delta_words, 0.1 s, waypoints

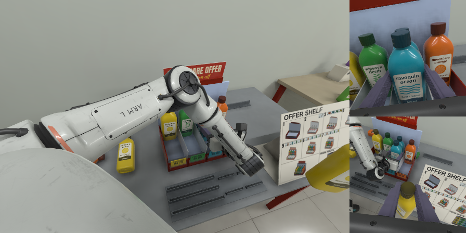R 408 204 159, -35 67 65, 88 1 47, 32. L 150 439 446, -26 27 93, 96 0 26, 70. Base. Head 36 42. Camera 590, 0 67 74, 100 0 0

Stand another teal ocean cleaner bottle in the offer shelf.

R up 2 near 1 tipaway 0 close 32 L right 1 down 3 near 1 tipaway 0 close 10 B500500500 E496500
